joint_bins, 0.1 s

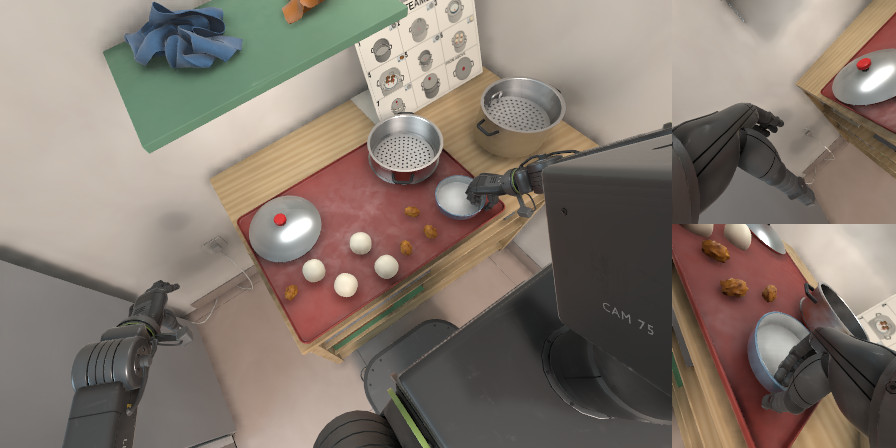R joints 76 89 -126 122 16 -15 53, 349 -319 20, 4 2 -100, 87 50 4, 12, tips 12 8 104, 17 32 94, 5 33 92, -10 37 93, -19 37 81. L joints 120 99 -124 120 -109 47 -160, 449 405 208, 9 -1 -100, -99 14 -9, 81, tips 13 10 103, 18 -89 104, 3 -90 105, -11 -90 102, -24 -88 86. Torso joints 736. Base. Camera 133 146 793, 44 -15 -89, -53 -84 -13

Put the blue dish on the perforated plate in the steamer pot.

128 128 128 128 127 128 129 39 128 128 128 128 128 128 128 128 128 128 129 129 127 129 129 128 128 128 128 128 128 128 255 128 128 128 128 128 128 128 128 128 128 128 128 128 128 128 128 128 128 128
